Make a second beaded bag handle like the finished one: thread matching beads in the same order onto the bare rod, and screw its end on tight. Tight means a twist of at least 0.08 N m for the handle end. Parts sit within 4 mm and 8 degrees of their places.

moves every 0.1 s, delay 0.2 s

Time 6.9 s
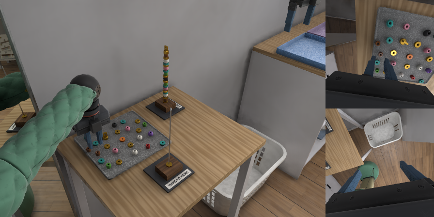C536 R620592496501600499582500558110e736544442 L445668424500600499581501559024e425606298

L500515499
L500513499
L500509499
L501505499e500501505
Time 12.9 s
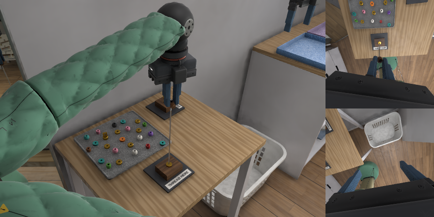C536 R620592496501600499582500558110e736543442 L506611406499600500591501541015e432576306

L499500497
L500501497
L500501498
L500502498
L500503498
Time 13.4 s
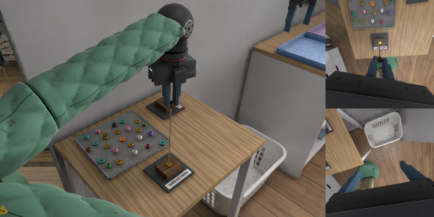C536 R620592496501600499582500558110e736543442 L506612406499600500591501541015e432576305

L500504499
L500504499
L500504498
L500504498
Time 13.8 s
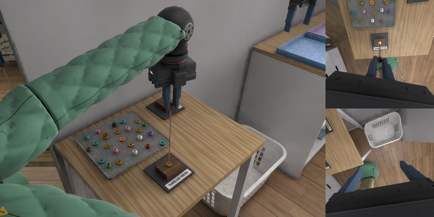C536 R620592496501600499582500558110e736543442 L506614406499600500591501541015e431577305

L500504498
L500503498
L500502499
L500501499
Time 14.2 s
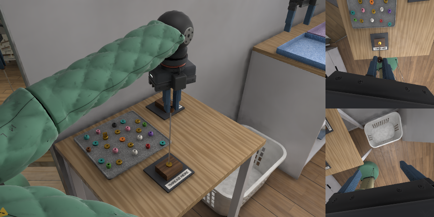C536 R620592496501600499582500558110e736543442 L506616406499600500591501541015e431578305

hold
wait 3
L499499498500500500510
hold
L500499499
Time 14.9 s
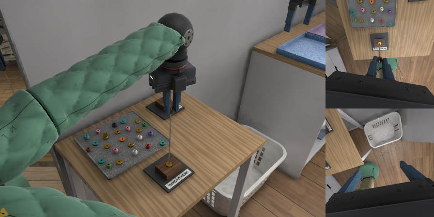C536 R620592496501600499582500558110e736543442 L506617406499600500591501541015e431579305

hold
hold
hold
hold
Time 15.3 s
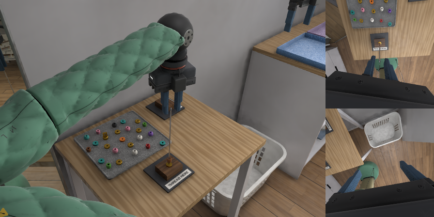C536 R620592496501600499582500558110e736543442 L506617406499600499591501541025e431579305

hold
L499493498
L497487499
L490482502e502494499
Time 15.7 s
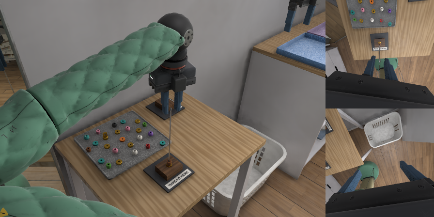C536 R620592496501600499582500558110e736543442 L506617406499600499591501541025e431578305

L481482506500499500500
L470494509500498500500
L462509511500497500504
L460523510500496500500
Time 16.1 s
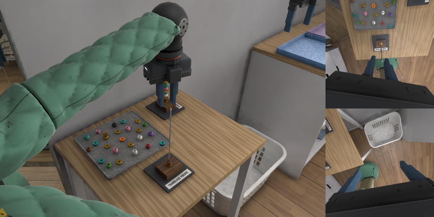C536 R620592496500600499582500558110e736543442 L500610408499600499591501542025e431577303

L463530508501496500500e494519494
L468533506501497501500e495518494
L471536504501497501500e496519496
L474540504500497500500e495522496
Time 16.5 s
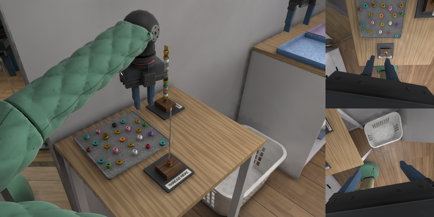C536 R620592496501600499582500558110e736543442 L482623413499600499588501547029e429585299

L475540503500496500500e495521497
L478542502501496500503e496521498
L481543501501497501500e496521498
L483543499500497501500e497521499
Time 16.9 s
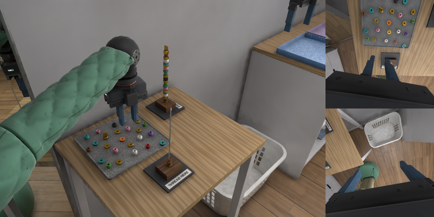C536 R620592496500600499582500558110e736543442 L471641415500600499585500552029e427593296

L487541499500497500497e498519501
L491537499501497500500e498517501
L494532498501497500500
L497525497500497500500
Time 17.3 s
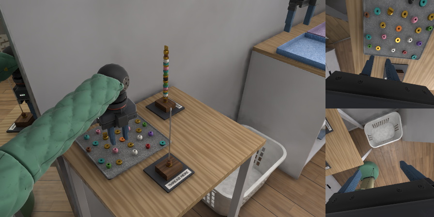C536 R620592496501600499582500558110e736543442 L465658415500600499583501556030e426601295

L498519497500497500500
L499512498
L500507498
L501502499500499500503
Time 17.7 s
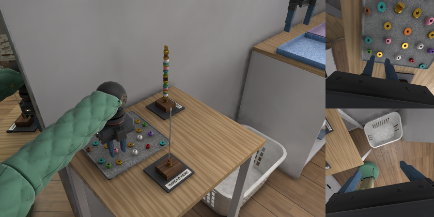C536 R620592496501600499582500558110e736543442 L464669415500600499581501559029e425605294

hold
L500498499500500500497
hold
hold
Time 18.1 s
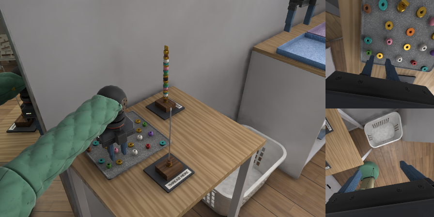C536 R620592496501600499582500558110e736543442 L464670415500600499580501560032e425606294

L500499499
hold
hold
L501504498
L501510498
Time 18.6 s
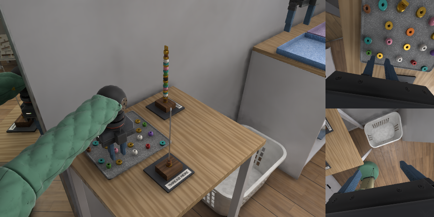C536 R620592496501600499582500558110e736543442 L464670415500600499580501560027e425606294

L501515498
L501515499
L501511499e500503505
L500506499
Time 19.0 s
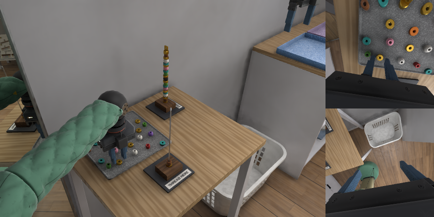C536 R620592496501600499582500558110e736543442 L464676414500600499580501560027e425609295

hold
hold
L500499499500500500497
hold
hold
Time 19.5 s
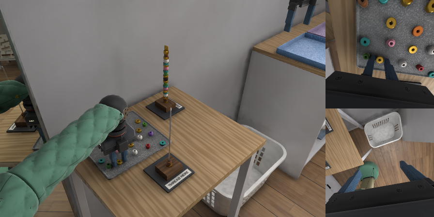C536 R620592496501600499582500558110e736543442 L464678414500600499580501560027e425608295

L500498499501500500497
hold
L500499498500500500497
hold
